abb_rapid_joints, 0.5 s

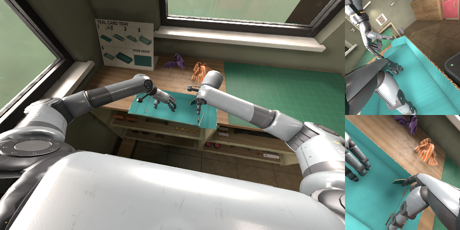R joints 46 43 -63 108 46 -83 69, 513 -73 863, -38 -1 -93, 93 0 -38, 70, tips 17 -13 122, 29 104 123, 6 44 75, -13 40 67. L joints 35 56 -53 102 92 -55 -51, 500 129 817, -1 -3 -100, -5 100 -3, 96, tips 17 10 122, 29 -106 123, 6 -107 124, -18 -107 121. Torso joints 684. Base. Head 10 60. Camera 111 10 1422, 49 9 -86, 17 -98 0
T_ROB_R: MoveAbsJ [45.6,43.3,-63.1,108.3,45.7,-83.2,69.2], vmax, fine, tool0;
T_ROB_R: g_MoveTo 69.8;
T_ROB_R: Set_thumb [17.4,-12.7,121.6];
T_ROB_R: Set_index [28.9,103.7,123.2];
T_ROB_R: Set_middle [5.6,43.6,75.1];
T_ROB_R: Set_ring [-13.1,40.1,66.9];
T_ROB_L: MoveAbsJ [34.8,55.6,-52.6,102.0,91.8,-54.6,-51.4], vmax, fine, tool0;
T_ROB_L: g_MoveTo 96.0;
T_ROB_L: Set_thumb [17.3,10.3,122.0];
T_ROB_L: Set_index [29.1,-106.0,123.5];
T_ROB_L: Set_middle [5.6,-107.0,124.3];
T_ROB_L: Set_ring [-18.0,-107.0,121.0];
Set_torso [684.2];
Set_base [0.0,0.0,0.0];
Set_head [10.0,60.1];

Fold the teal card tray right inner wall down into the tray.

T_ROB_R: MoveAbsJ [42.7,49.8,-61.4,112.8,47.0,-81.6,67.4], vmax, fine, tool0;
T_ROB_R: g_MoveTo 70.0;
T_ROB_R: Set_thumb [17.3,-12.6,121.6];
T_ROB_R: Set_index [28.7,104.6,123.6];
T_ROB_R: Set_middle [5.6,43.6,75.2];
T_ROB_R: Set_ring [-13.1,40.1,67.0];
T_ROB_L: MoveAbsJ [34.8,54.0,-54.0,98.9,91.9,-55.5,-53.3], vmax, fine, tool0;
T_ROB_L: g_MoveTo 85.6;
T_ROB_L: Set_thumb [14.7,7.7,122.0];
T_ROB_L: Set_middle [5.6,-95.7,126.8];
Set_head [9.9,60.0];
